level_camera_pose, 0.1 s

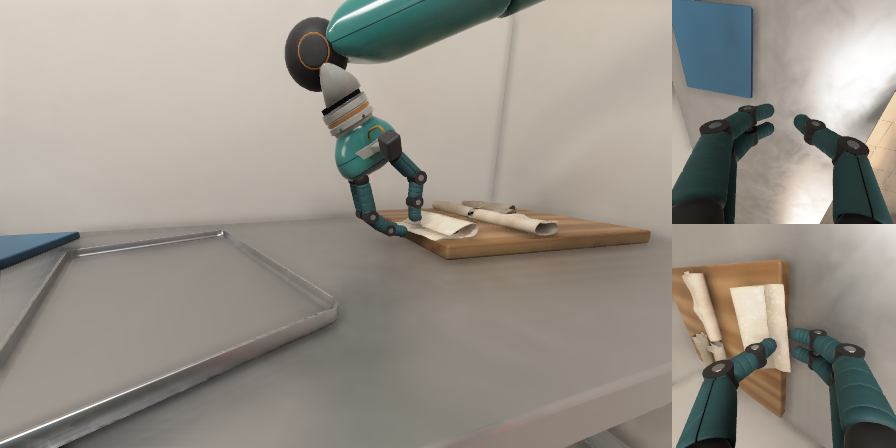R 98 72 375, 51 84 17, -80 54 -25, 16, tips 0 -17 146, 12 16 146, -12 16 146. L -456 -23 124, -6 99 16, 36 17 -92, 21, tips 0 20 145, 12 -19 146, -12 -19 146. Base. Head -18 12. Camera 959, 0 21 98, 100 0 0
R525518344551584517420554475016t500500500i500500500m500500500 L386494281494599516536517408021t500500500i500500500m500500500 B500500500 E500500

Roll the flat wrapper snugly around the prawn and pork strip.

hold
